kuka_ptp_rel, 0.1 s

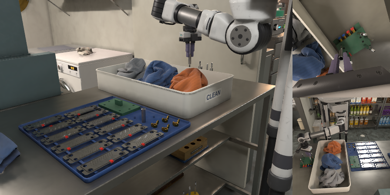R joints 20 104 97 79 75 86 -55, 546 -513 166, 0 0 -100, -67 -74 0, 14. Torso joints 663. Base. Camera 205 821 403, 39 -86 -33, -91 -40 -3

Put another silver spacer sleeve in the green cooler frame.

PTP_REL {A1 0.06, A2 -0.87, A3 0.68, A4 0.11, A5 0.72, A6 -0.85, A7 -0.08}
GRIP(6.7)
